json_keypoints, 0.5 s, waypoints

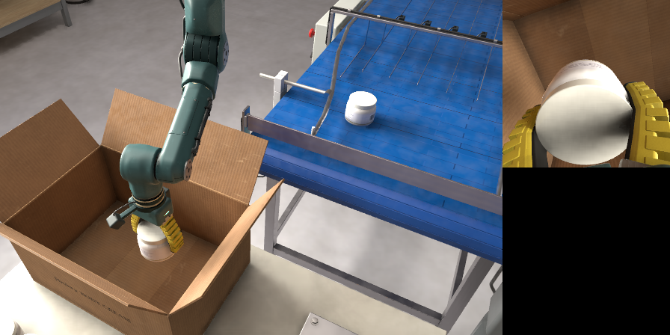R 196 4 220, -1 0 -100, 0 -100 0, 80. Base. Camera 628 491 1010, -64 -36 -68, -50 87 0
{"arm": {"points": [196.5, 4.0, 339.6, 195.9, 53.6, 219.5, 195.8, -46.4, 219.8]}, "base": [0.0, 0.0, 0.000]}

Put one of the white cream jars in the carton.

{"arm": {"points": [194.3, 3.4, 209.1, 194.4, 48.3, 89.0, 194.3, -42.1, 89.3]}}
